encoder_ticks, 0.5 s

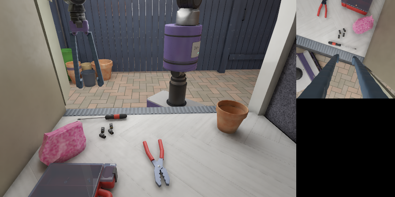R joints 94 58 78 0 45 -61, -36 -834 697, 0 1 -100, -55 -84 0, 77. Torso joints 105. Camera 758 -1225 1043, -60 64 -47, 73 68 0
3123,2708,2934,2045,2554,1354,77,105

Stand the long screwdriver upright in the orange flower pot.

3117,2738,2905,2048,2548,1603,46,105
